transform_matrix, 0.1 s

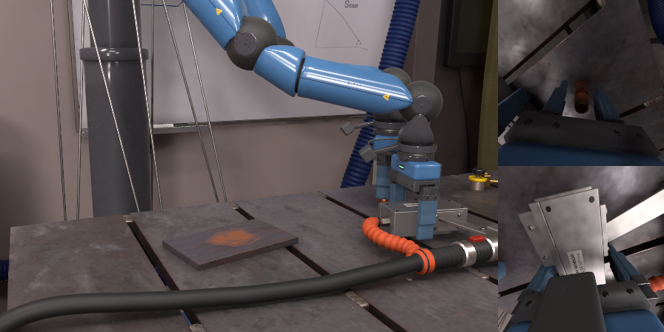R 612 -135 14, 0 0 -100, 54 -84 0, 94. L 545 21 29, 0 0 -100, 0 100 0, 50. Camera 665 -1094 333, -36 91 -23, 93 37 1
right matrix: 0.843 0.537 0.002 0.612 0.537 -0.843 0.004 -0.135 0.004 -0.003 -1.000 0.014; gripper: 0.094
left matrix: -1.000 0.000 -0.002 0.545 0.000 1.000 0.001 0.021 0.002 0.001 -1.000 0.029; gripper: 0.050

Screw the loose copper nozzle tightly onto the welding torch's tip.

right matrix: 0.843 0.537 0.002 0.611 0.537 -0.843 0.004 -0.135 0.004 -0.003 -1.000 0.013; gripper: 0.054
left matrix: -1.000 0.000 -0.001 0.544 0.000 1.000 0.000 0.020 0.001 0.000 -1.000 0.028; gripper: 0.010
